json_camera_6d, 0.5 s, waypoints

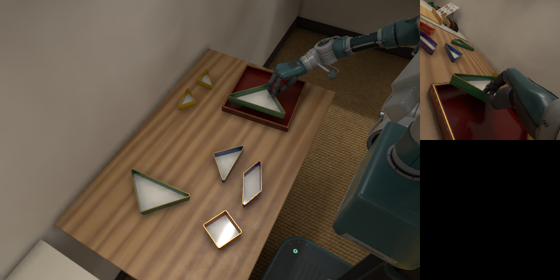R 234 -170 1142, -40 67 63, -88 -9 -47, 0, tips 15 42 123, 24 52 126, 6 54 125, -10 43 56, -22 42 51. Camera 908, -3 -59 -81
{"arm": {"position": [0.234, -0.170, 1.142], "rotation": [0.254, 0.738, -0.625, -0.880, -0.092, -0.466], "gripper": 0.000, "thumb": [0.015, 0.042, 0.123], "index": [0.024, 0.052, 0.126], "middle": [0.006, 0.054, 0.125], "ring": [-0.010, 0.043, 0.056], "little": [-0.022, 0.042, 0.051]}}

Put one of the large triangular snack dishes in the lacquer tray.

{"arm": {"position": [0.235, -0.167, 1.145], "rotation": [0.275, 0.740, -0.614, -0.868, -0.084, -0.489], "gripper": 0.000, "thumb": [0.022, 0.077, 0.104], "index": [0.017, 0.028, 0.114], "middle": [0.004, 0.030, 0.107], "ring": [-0.010, 0.044, 0.056], "little": [-0.021, 0.041, 0.052]}}
